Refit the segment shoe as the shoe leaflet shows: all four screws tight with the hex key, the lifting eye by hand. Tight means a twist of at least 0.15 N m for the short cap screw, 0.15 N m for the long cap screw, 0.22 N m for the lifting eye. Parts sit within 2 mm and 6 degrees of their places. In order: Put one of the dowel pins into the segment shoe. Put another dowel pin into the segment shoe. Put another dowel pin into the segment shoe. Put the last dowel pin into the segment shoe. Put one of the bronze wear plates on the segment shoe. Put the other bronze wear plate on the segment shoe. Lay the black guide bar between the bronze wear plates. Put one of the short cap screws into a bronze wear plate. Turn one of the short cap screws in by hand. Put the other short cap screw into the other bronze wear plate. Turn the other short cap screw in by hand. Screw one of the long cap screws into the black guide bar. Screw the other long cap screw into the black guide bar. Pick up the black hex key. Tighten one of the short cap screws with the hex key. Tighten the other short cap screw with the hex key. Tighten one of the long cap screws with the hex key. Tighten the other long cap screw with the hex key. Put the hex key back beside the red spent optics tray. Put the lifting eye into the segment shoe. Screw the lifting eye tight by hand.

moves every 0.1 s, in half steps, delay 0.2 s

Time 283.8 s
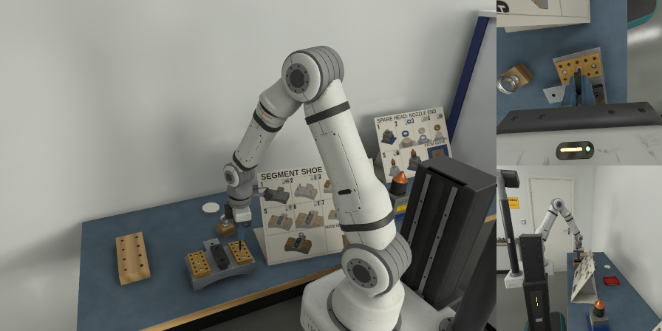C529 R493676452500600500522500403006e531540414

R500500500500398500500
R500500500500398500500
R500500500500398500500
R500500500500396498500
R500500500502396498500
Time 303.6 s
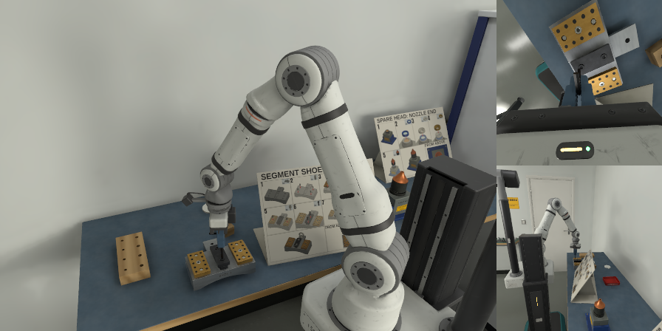C529 R480671438501600499489501599006e527539406

R500500500500390500500
R500500500500390500500
R500500500500388500500
R500500500500396500500
R500500500500436500500
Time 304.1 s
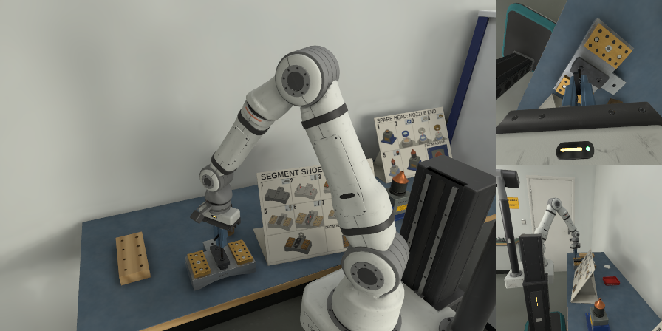C529 R480671438501600500409501541006e527539406

R500498500500478500500
R500498500500496500500
hold
hold
hold
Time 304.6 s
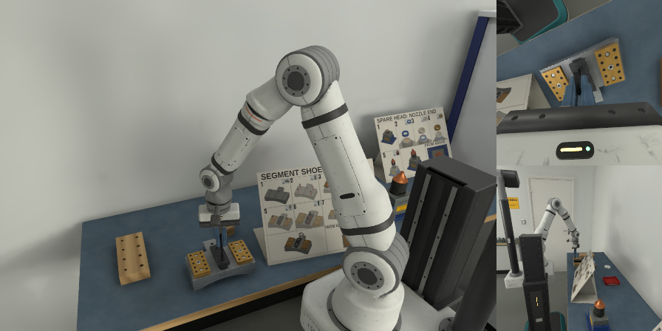C529 R480671438501600500400501492006e527539406

R500504502500498500500
R500510504
R500512506500498502500
R500510506500498502500
R502508502500498502500
R500508500
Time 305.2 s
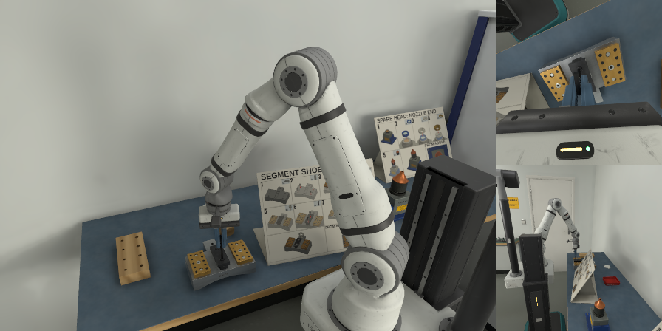C529 R480672439501600500400501491006e526540407

R500506500
R500504500
hold
hold
R500502500
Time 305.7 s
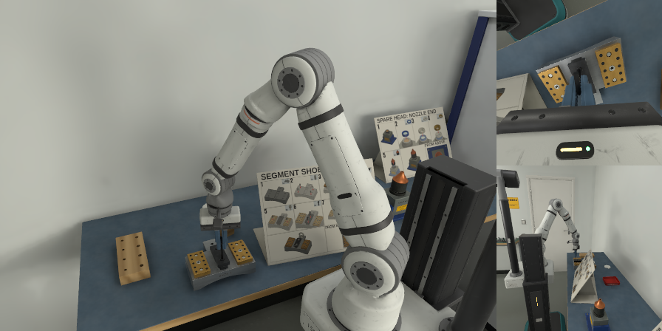C529 R480674440500600500401500490006e525540408

R500504500500504500500
R500504500500524500500
R500502500500548500500
R500502500498576500500
R500502500498600500500
R500502500500610500500
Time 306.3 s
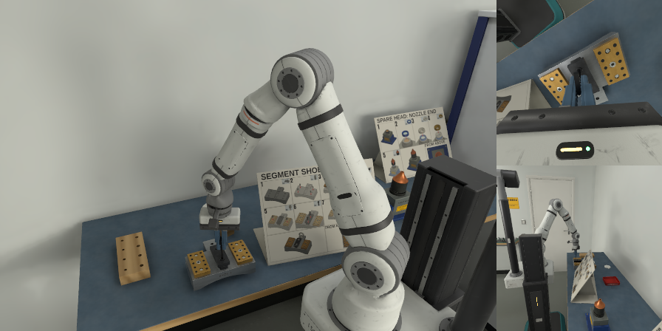C529 R480675440500600500400500507006e525541408

R500502500500612500500
R500502500500612500500
R500502500498612500500
R500502500500612500500
R500502500500612502500
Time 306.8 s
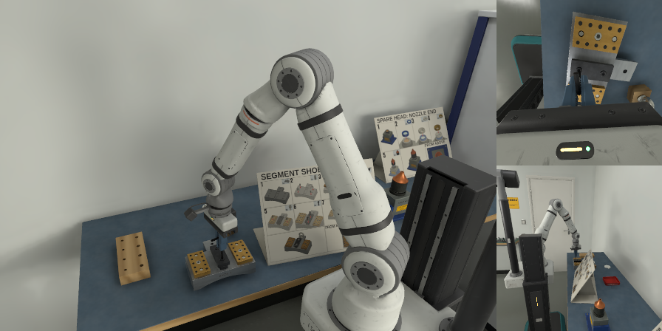C529 R480675440500600500442500582006e525541408

R500502500500612502500
R500502500498612500500
R500502500498612500500
R500502500500612500500
R500502500500612502500
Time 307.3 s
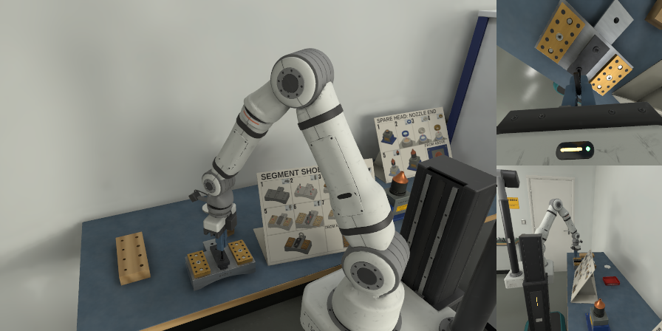C529 R480675440500600500551500586006e525541408

R500502500500612500500
R500502500500612500500
R500502500500610500500
R500502502500610502500
R500502502500612502500
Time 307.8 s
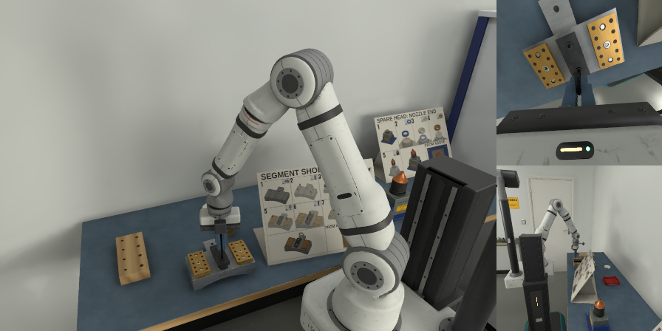C529 R480675439500600500600500499006e525541408

R500502502500612500500
R500502500500610500500
R500502500500610500500
R500502500500612500500
R500502500500612500500
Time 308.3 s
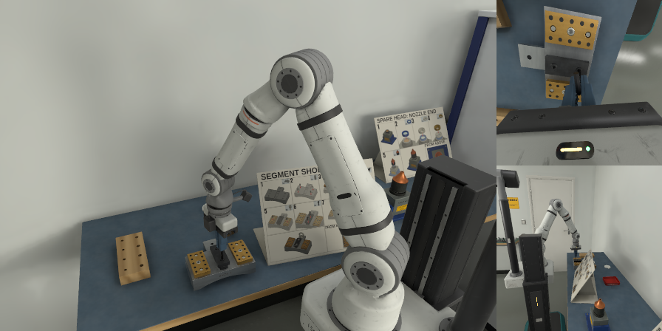C529 R480675439500600500550500413006e525541408

R500502500500602500500
R502500500500564500500
R502500500500524500500
hold
hold
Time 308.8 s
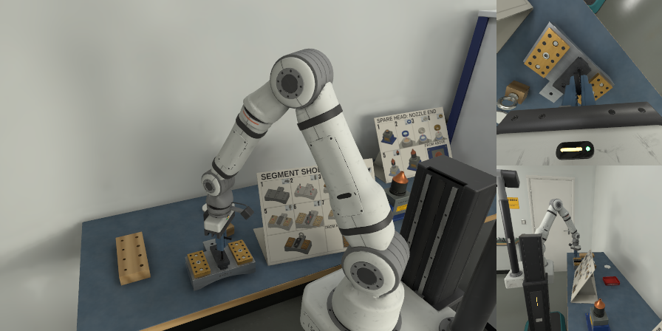C529 R480675440500600500463500407006e525541408

R500494500
R500488500500494498500
R500488500500468500500
R502494500500438500500
R500498500502414500500
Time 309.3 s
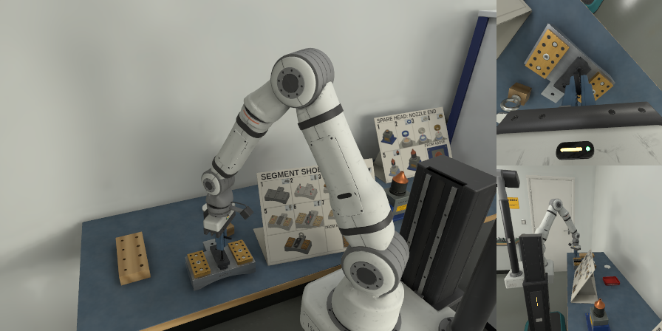C529 R480674440500600500463500407006e525540408

R498500500502398500500
R500500500500390500500
R500500502500390500500
R500500502500390500500
R500500500500388498500
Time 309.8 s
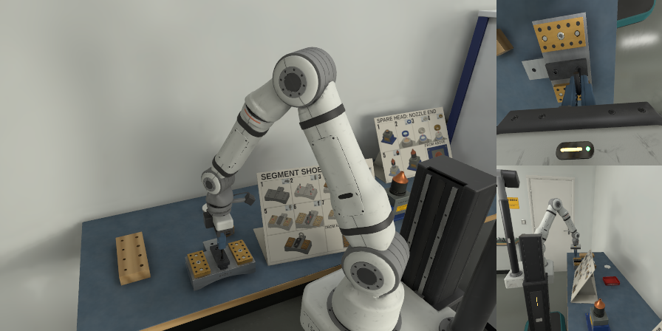C529 R480673439500600500542500409006e526540407

R500500500500388498500
R500500500500390500500
R500498500500390500500
R500498500500390500500
R500500500500388500500
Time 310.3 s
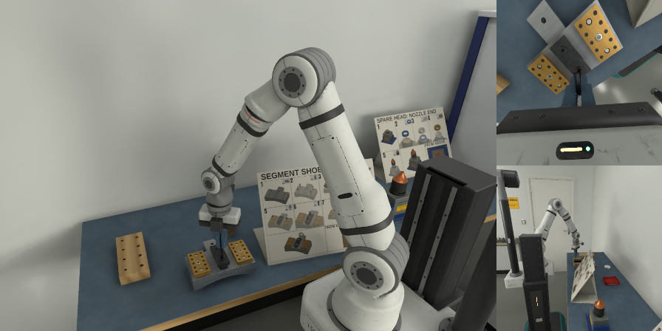C529 R480673440500600500598500480006e526540407

R500500500502388500500
R500500500502390500500
R500500498500390500500
R500500500500388498500
R500500500502388498500
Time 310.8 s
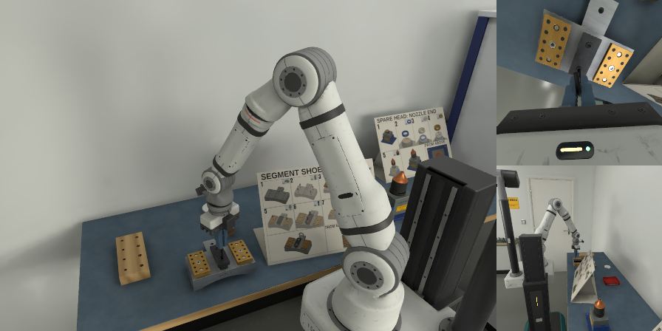C529 R480673440500600500559500581006e526540407

R500500500500390500500
R500498500500390500500
R500498502500388500500
R500500500502388500500
R500500500502390500500
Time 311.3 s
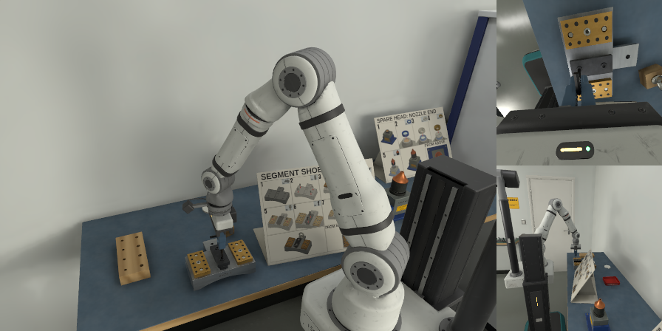C529 R480673440500600500460500592006e526540407

R500500500500390500500
R500500500500388500500
R500500500500396500500
R500498498500436500500
R500498500500478500500
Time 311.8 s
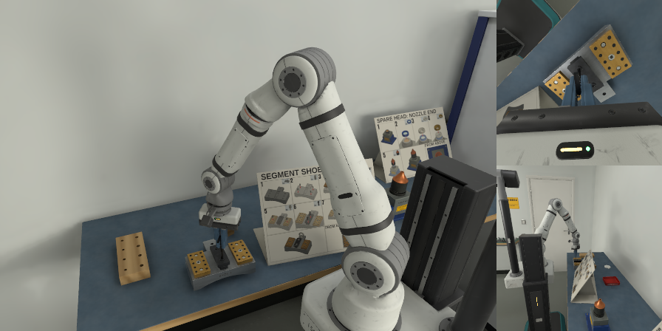C529 R480673440500600500401500511006e526540407

R502500500500496500500
hold
R500500500
hold
hold
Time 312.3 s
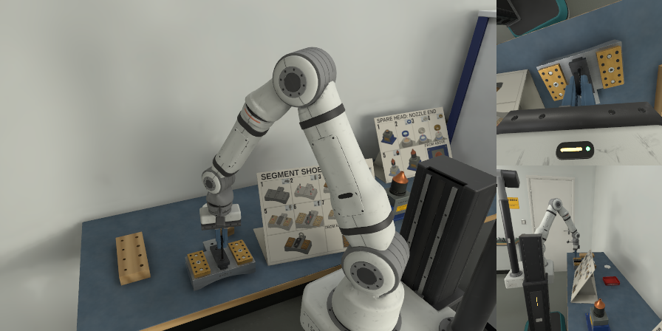C529 R480673440500600500402500482006e526540407

R500502500
R500506500
R500508500
hold
R500502500
R500502500
R500504500502504500500
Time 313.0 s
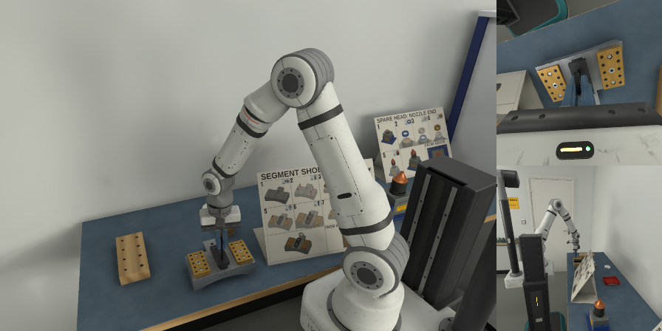C529 R480674440500600500402500483006e525541408

R500504500500532500500
R500502500500564500500
R500502500500588500500
R500502500500604500500
R500502500498610500500
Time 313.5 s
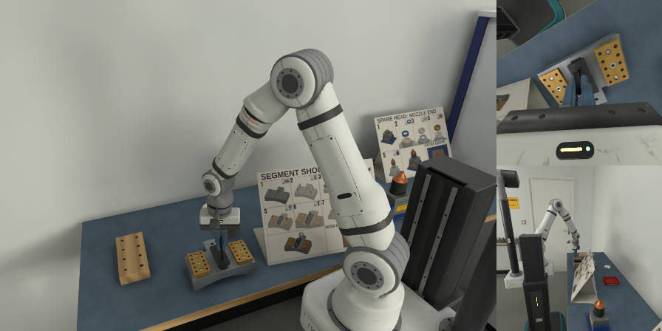C529 R480675440500600500400500506006e525541408

R500502500498612500500
R500502500500612500500
R500502500500612500500
R500502500500612502500
R500502500500612502500
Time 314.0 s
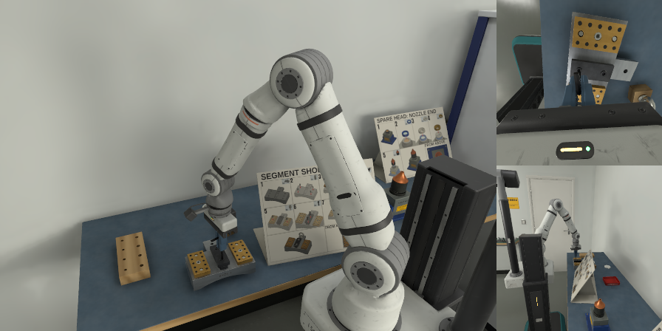C529 R480675440500600500452500588006e524541408

R500500500498612500500
R500500500498610500500
R500500500500610500500
R500500500500612502500
R500500500500612502500
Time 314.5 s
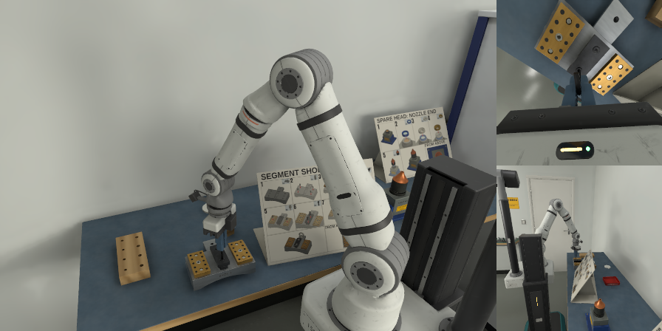C529 R480675440500600500552500586006e524541408

R500500500498610502500
R498500500500610500500
R498500500500612500500
R500500500500610502500
R500500500500610502500
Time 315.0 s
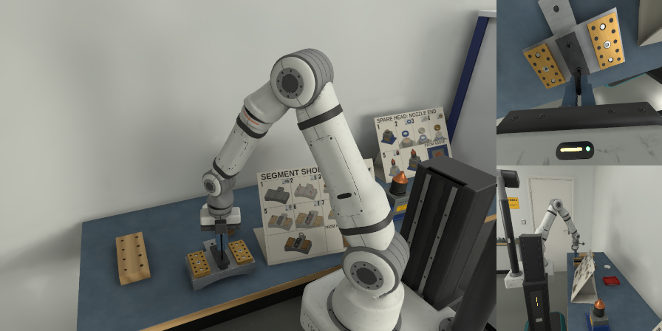C529 R480675439500600500600500498006e524541408

R500500500500612502500
R500500500500612500500
R500500500498610502500
R500500502498610502500
R500500500500612500500
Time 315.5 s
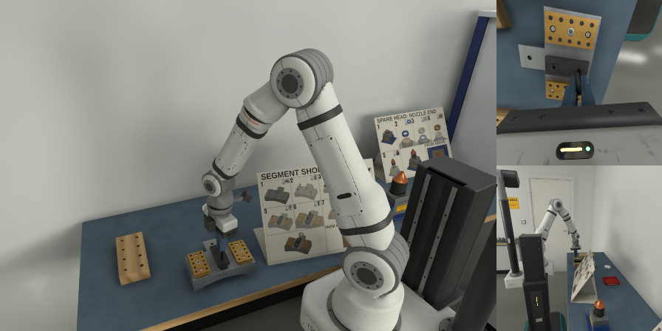C529 R480675439500600500558501418006e525541408

R500500500500604498500
R500500500500564500500
hold
R500500500500504500500
hold
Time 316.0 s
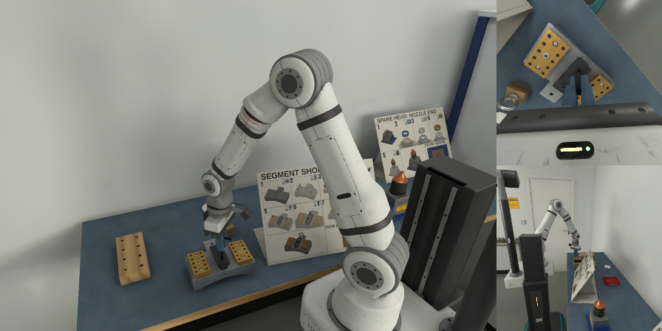C529 R480675440500600500465500406006e524541408

hold
R500492500
R500486500500496500500
R500488500500470500500
R500496500502438500500
